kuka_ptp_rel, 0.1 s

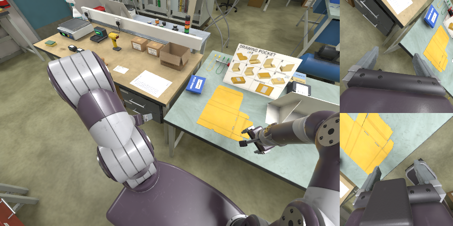R joints -4 12 34 109 11 5 29, 455 -160 180, 34 4 -94, -55 -80 -23, 94. L joints 66 -9 45 136 -62 -39 -145, 279 369 214, 67 12 -73, 48 -83 30, 94. Torso joints 805. Base. Head 30 54. Camera 4 37 821, 51 29 -81, 50 -86 0

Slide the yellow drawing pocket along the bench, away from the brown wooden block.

R: PTP_REL {A1 2.77, A2 2.92, A3 -0.34, A4 -1.52, A5 -8.06, A6 -5.29, A7 -9.73}
L: PTP_REL {A1 -0.04, A2 -0.03, A3 0.17, A4 -0.04, A5 0.16, A6 -0.04, A7 -0.17}
